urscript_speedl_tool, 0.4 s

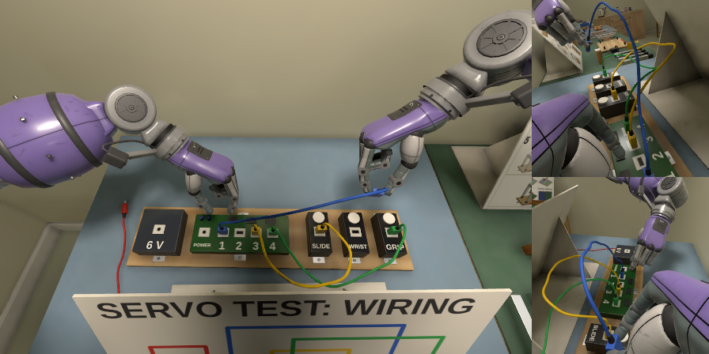R 183 344 189, 0 86 -51, -99 9 14, 5, tips 15 33 124, 15 61 125, 7 45 63, -10 43 56. L -90 431 189, 7 91 -40, -100 8 -1, 14, tips 15 -26 124, 15 -67 125, 7 -43 74, -10 -40 66. Base. Head 0 59. Camera 1340, 0 86 52, 100 0 0

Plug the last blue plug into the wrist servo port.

speedl(in_tool([-0.024, 0.010, 0.132, 0.02, 0.54, -0.31]), a=5) # right
rq_move(255) # right
set_thumb([0.001, 0.010, -0.002]) # right
set_index([0.001, -0.010, -0.001]) # right
set_middle([0.000, 0.002, 0.002]) # right
set_ring([0.000, 0.000, 0.000]) # right
speedl(in_tool([0.000, 0.000, 0.000, 0.00, 0.00, 0.00]), a=5) # left
rq_move(217) # left
set_thumb([0.000, 0.000, 0.000]) # left
set_index([0.000, 0.000, 0.000]) # left
set_middle([0.000, 0.000, 0.000]) # left
set_ring([0.000, 0.000, 0.000]) # left
set_base([0.000, 0.000, 0.000])
set_head([0.00, 0.00])
